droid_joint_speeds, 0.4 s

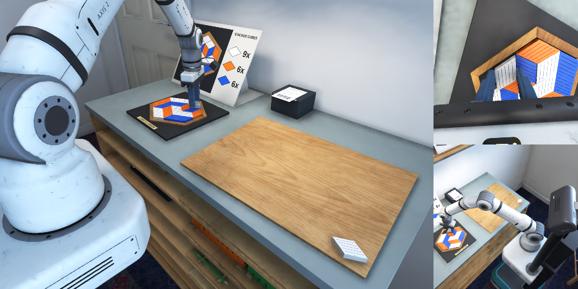R joints -32 55 80 0 46 92, 604 335 46, 0 0 -100, -87 -49 0, 33. Torso joints 530. Base. Camera 36 -431 466, 55 63 -54, 74 -67 -2

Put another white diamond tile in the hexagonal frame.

[0.00, 0.02, 0.01, 0.00, -0.03, 0.00, 0.72, 0.000, 0.000, 0.000, 0.000]
